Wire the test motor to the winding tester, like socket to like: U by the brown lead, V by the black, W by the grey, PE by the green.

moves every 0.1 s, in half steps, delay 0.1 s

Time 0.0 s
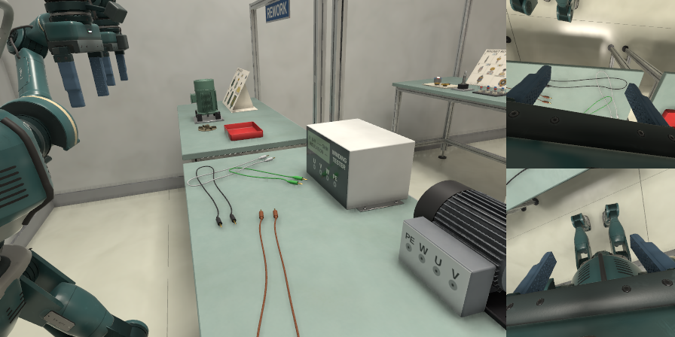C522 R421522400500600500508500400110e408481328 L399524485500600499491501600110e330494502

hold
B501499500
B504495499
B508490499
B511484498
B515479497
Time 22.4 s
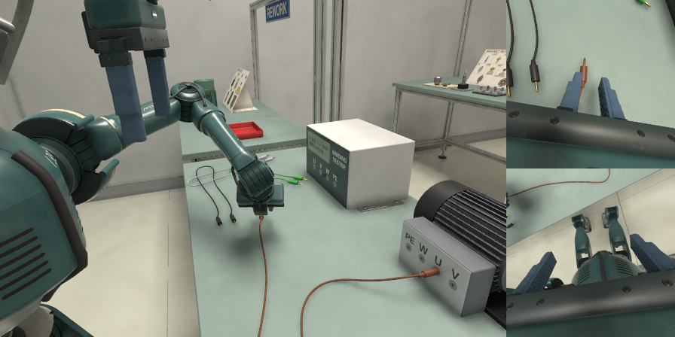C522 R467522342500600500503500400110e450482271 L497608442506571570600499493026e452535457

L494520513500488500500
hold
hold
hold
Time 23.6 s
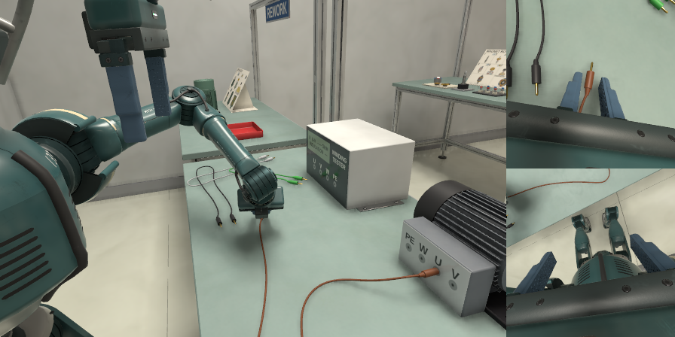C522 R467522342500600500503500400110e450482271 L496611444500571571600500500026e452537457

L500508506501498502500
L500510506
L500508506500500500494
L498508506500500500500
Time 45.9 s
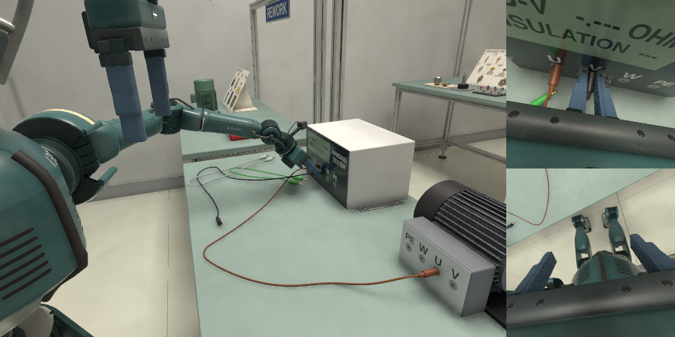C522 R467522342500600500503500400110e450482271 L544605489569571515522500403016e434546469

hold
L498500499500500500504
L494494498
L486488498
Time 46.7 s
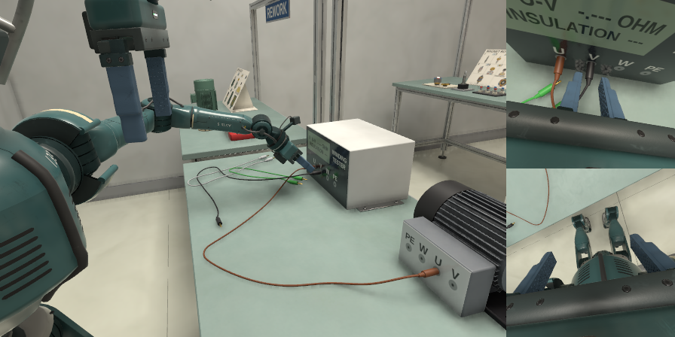C522 R467522342500600500503500400110e450482271 L535598486570571510514500401026e422545472

L432490463500536500500
L432500456498538499500
L432508454498538499500
L432510454500540500500
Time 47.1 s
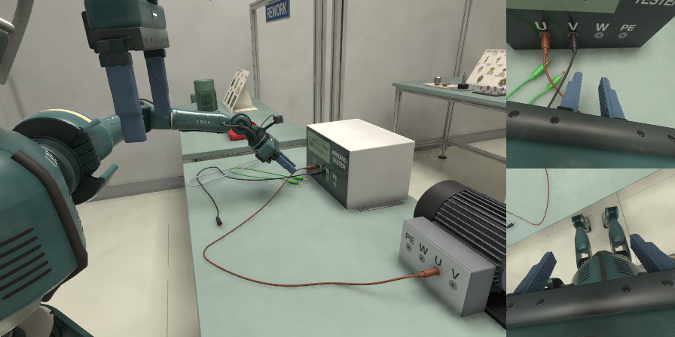C522 R467522342500600500503500400110e450482271 L522597479570571494491500400026e410547474

L432510454500540500500
L432512454498538499500
L432512454498538499500
L432510454500538500500e454516492
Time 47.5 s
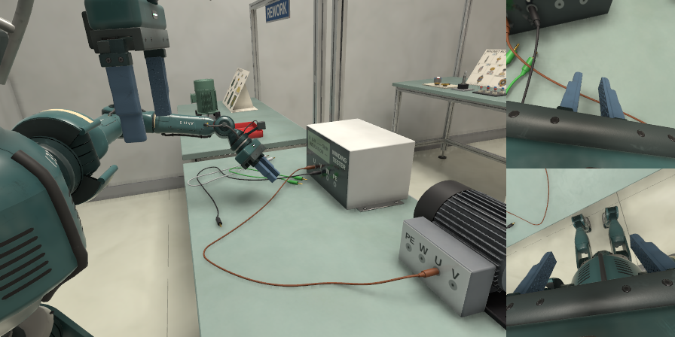C522 R467522342500600500503500400110e450482271 L505600468565571472460500408026e395549474

L430510454500540500500
L430510456500540500500
L428512455499538502500
L430512456498538501500
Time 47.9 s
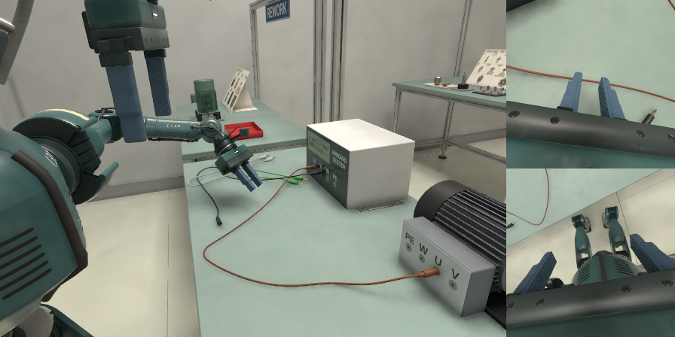C522 R467522342500600500503500400110e450482271 L490602458554571455436500423026e386551472

L429512458498538499500
L429510458500538500500
L429512458500538500500e476512491
L433514459500538500500
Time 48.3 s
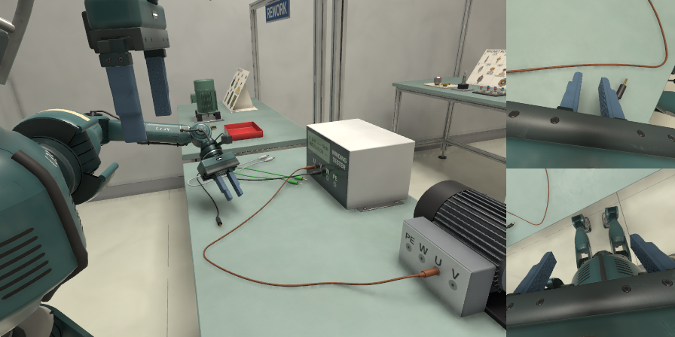C522 R467522342500600500503500400110e450482271 L477604450542571443419500441026e380552470

L446520465500536500500
L461528469499532502500
L479528479499526502500
L491524487500518500500
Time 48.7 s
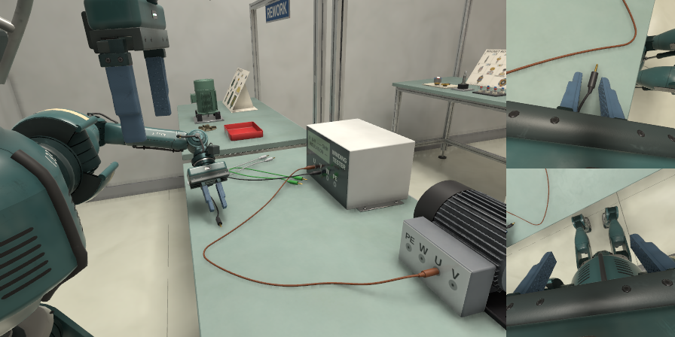C522 R467522342500600500503500400110e450481271 L466609443526571434407500463026e378553469

L498516493500510500500
hold
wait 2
L501502498
L503506497
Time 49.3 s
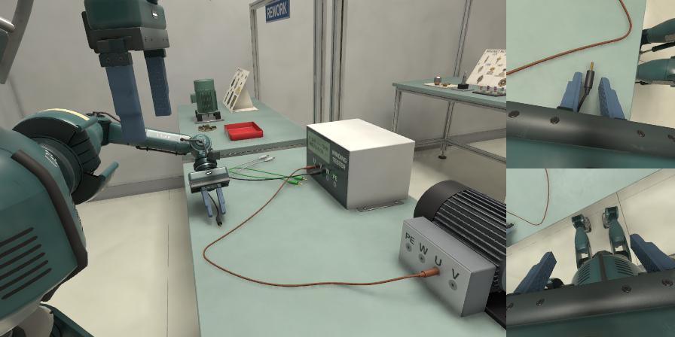C522 R467522342500600500503500400110e450481271 L466612442522571433405500469026e381553470

L504510495
L502510494500502500494
L502508492
L502508492
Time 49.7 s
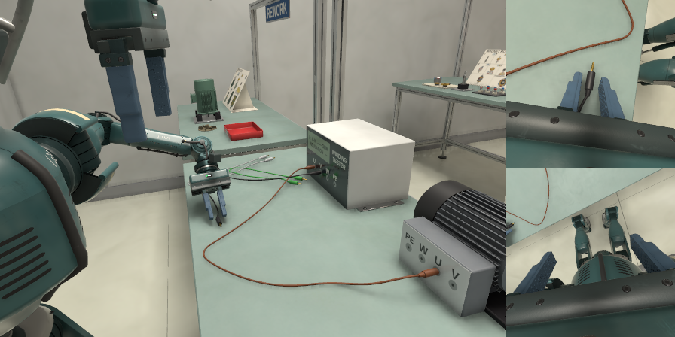C522 R467522342500600500503500400110e450481271 L466614441521571433405500470021e382553471

L501508496
L501508498
L500508500
L500506500
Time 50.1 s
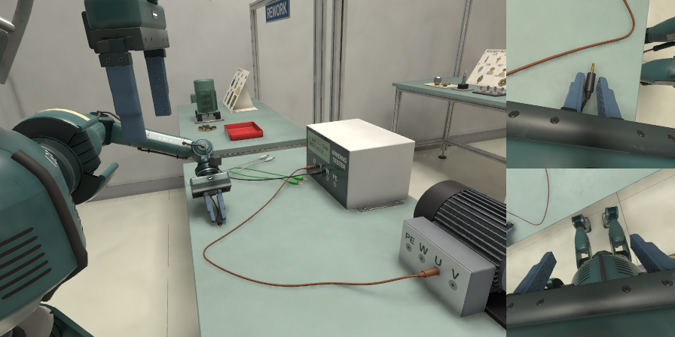C522 R467522342500600500503500400110e450481271 L466615440521571432405500470020e383552471

L500506500
L500500500
hold
hold
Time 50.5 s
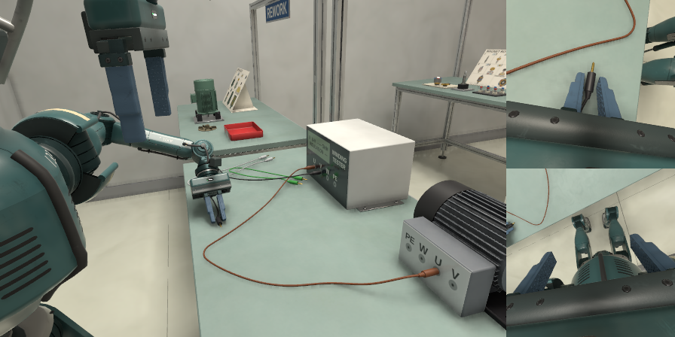C522 R467522342500600500503500400110e450481271 L466616440521571433405500470020e383552471

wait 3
L500500500500500500480
L502500501
hold
hold
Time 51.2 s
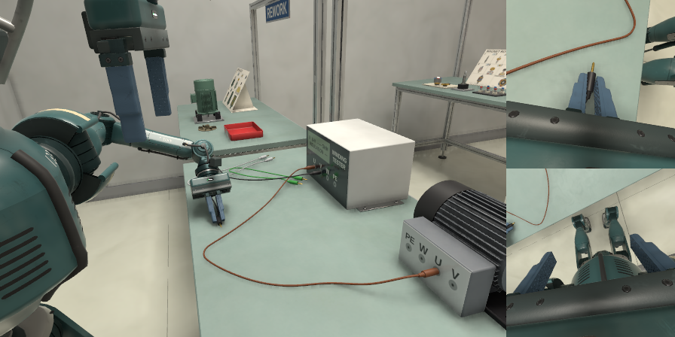C522 R467522342500600500503500400110e450481271 L466616440521571433405500470012e383552471

hold
hold
L501490498500498500500
L503478497500496500500
L512462489500490500500
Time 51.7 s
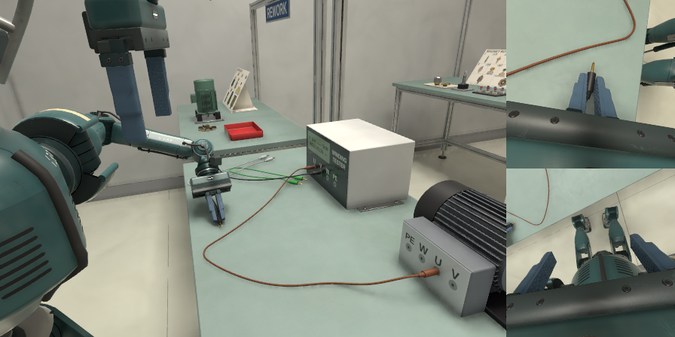C522 R467522342500600500503500400110e450481271 L467614440522571433405500469012e383552471

L523450478500484500500
L543454461500478500500
L559464445500472500500
L570480434500468500500
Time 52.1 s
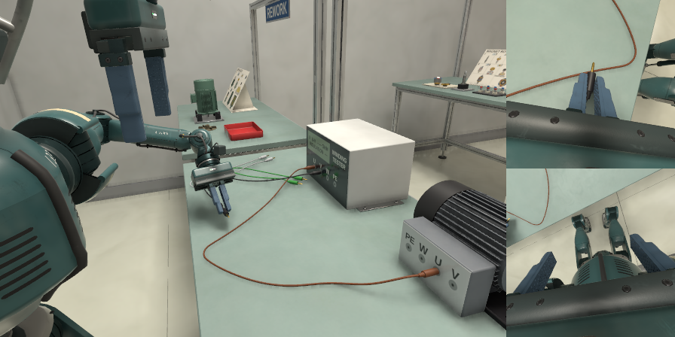C522 R467522342500600500503500400110e450481271 L476604431533571438411500454012e383551471

L575492431500466500500
L581496426500466500500
L581498426500466500500
L578498428500468500500
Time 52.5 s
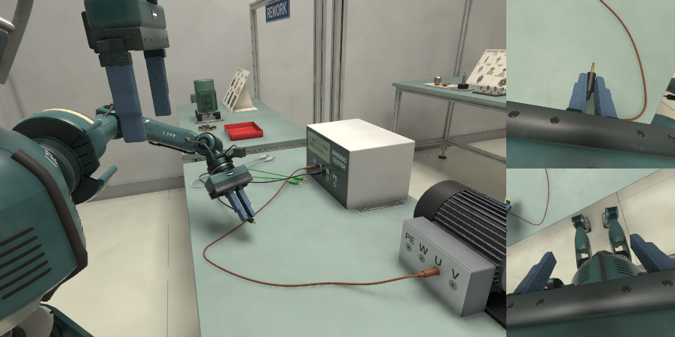C522 R467522342500600500503500400110e450481271 L490603418545571446423500436012e393549473

L576496429501468498500
L576496429501468498500
Re500500500 L576496429500468500500e619488480
L578496430500466500500e627486467
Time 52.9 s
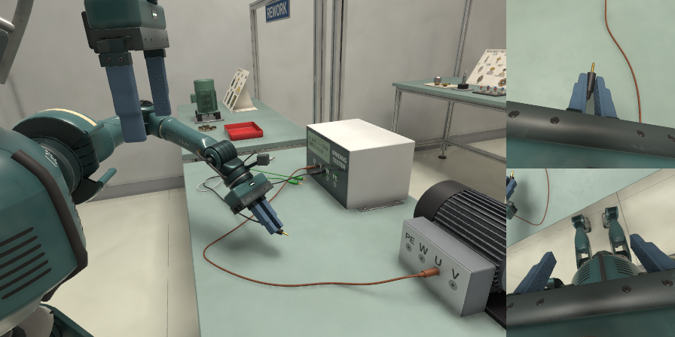C522 R467522342500600500503500400110e450481271 L508602400557571459442499418012e422546472

L579496432502466499500
L580496428501466498500
L580494428501466498500
L578496428501466498500
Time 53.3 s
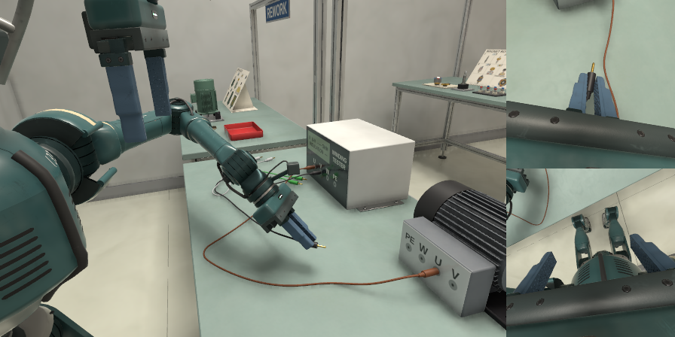C522 R467522342500600500503500400110e450482271 L525601384566571474464499407012e448546461

L576498429500466500500
L576496427500466500500e596506397
L576496429502466499500e586500390
L576496429502466499500
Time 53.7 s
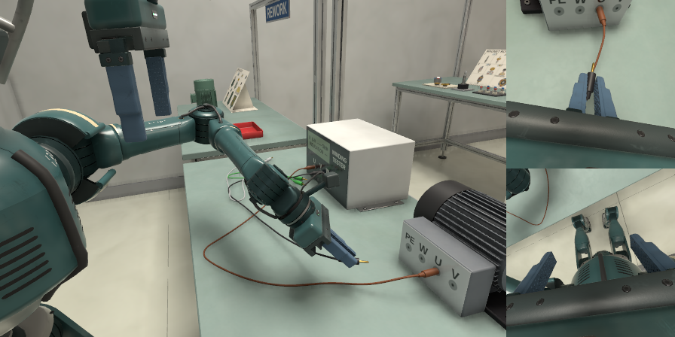C522 R467522342500600500503500400110e450481271 L542600368570571491488500401012e469548440

L575498433500466500500
L576504444500466500500
L573512459502468501500
L565518480502474501500
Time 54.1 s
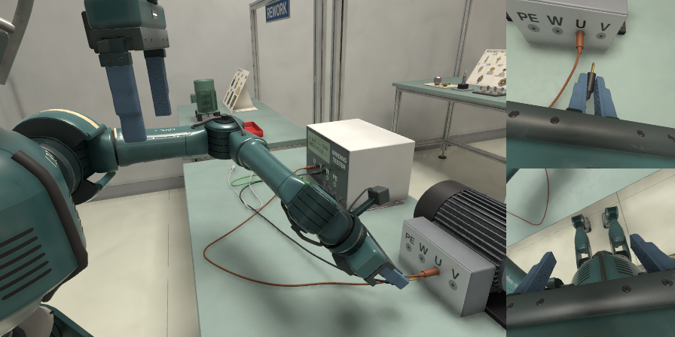C522 R467522342500600500503500400110e450482271 L558601356570571508512500401012e480550415

L555520498501480498500
L542516506501488498500
L527510508500494500500
L513504506
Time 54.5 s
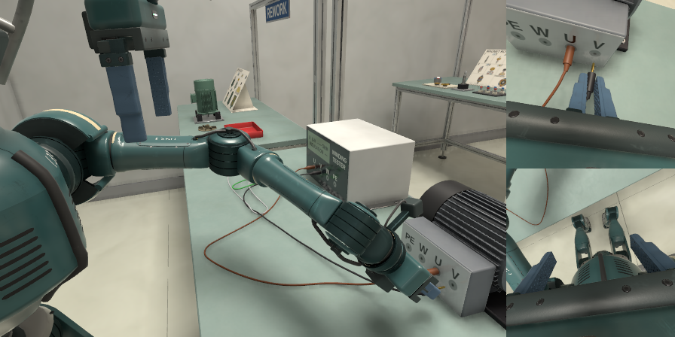C522 R467522342500600500503500400110e450482271 L567604355569570515522500402012e481553406

hold
hold
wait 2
L504500501
L510500503
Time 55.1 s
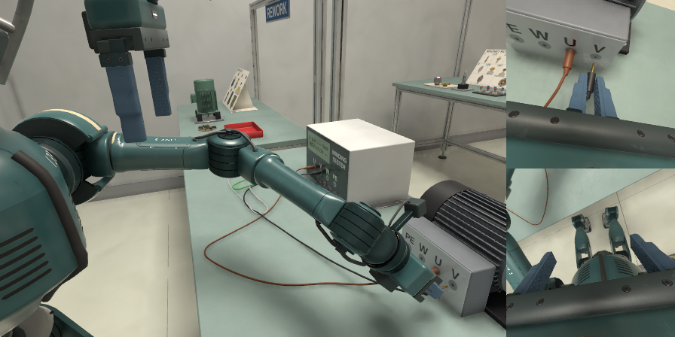C522 R467522342500600500503500400110e450482271 L568604356569571516522500403012e482553405

L510500501
L510500503
L510500501
L512500502
